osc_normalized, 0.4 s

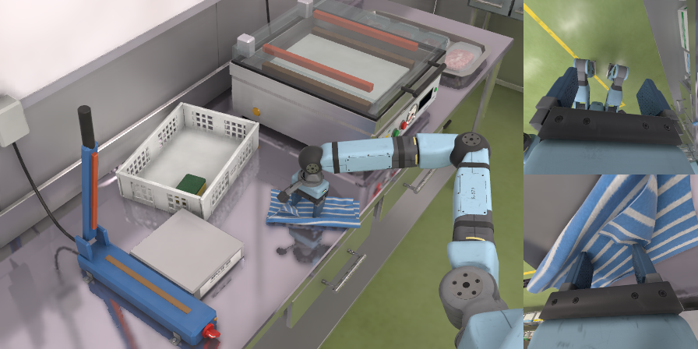R 291 -778 865, 2 -2 -100, 68 -74 3, 63. L 575 -14 1031, 0 0 -100, 0 -100 0, 94. Camera 609 420 2071, -11 -74 -66, -99 15 1

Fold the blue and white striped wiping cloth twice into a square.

[0.032, -0.040, 0.000, 0.006, 0.007, -0.007, -0.69, 0.000, 0.000, 0.000, 0.000, 0.000, 0.000, -1.00]
